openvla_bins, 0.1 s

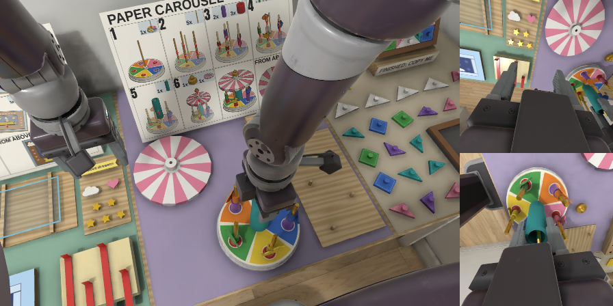R 57 90 561, 1 52 86, -31 -81 49, 35. L -216 15 528, 1 52 85, 95 -27 16, 66. Base. Camera 1469, 0 -52 -86

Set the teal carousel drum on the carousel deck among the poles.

129 128 128 128 128 128 82 128 128 128 128 128 128 180 128 128 128
